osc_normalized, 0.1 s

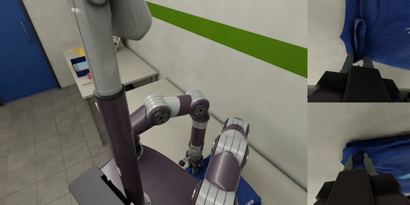R 543 -75 80, 0 0 -100, -42 -91 0, 32. L 353 28 80, 0 0 -100, -42 -91 0, 32. Base. Camera -182 -233 1034, 55 56 -63, 68 -73 -5

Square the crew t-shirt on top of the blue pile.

[0.000, 0.000, 0.000, 0.000, 0.000, 0.000, 0.32, 0.000, 0.000, 0.000, 0.000, 0.000, 0.000, 0.33, 0.000, 0.000, 0.000]
